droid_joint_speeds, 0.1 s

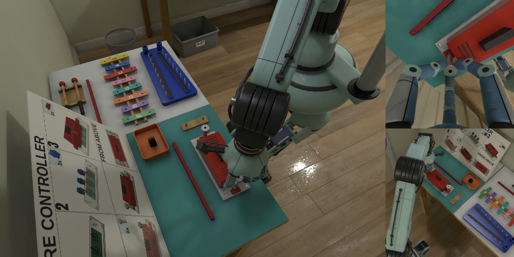R joints -41 29 89 -9 54 -166, 394 355 880, 0 0 -100, -85 -53 0, 19, tips 0 -16 146, 16 9 146, -15 9 146. Torso joints 185. Camera 573 555 1420, -19 -56 -81, -94 33 -1

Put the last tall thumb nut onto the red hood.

[0.01, 0.02, 0.02, 0.00, -0.04, 0.00, 0.97, 0.000, 0.000, 0.000, 0.000, 0.000, 0.000, 0.000, 0.000, 0.000, 0.000]
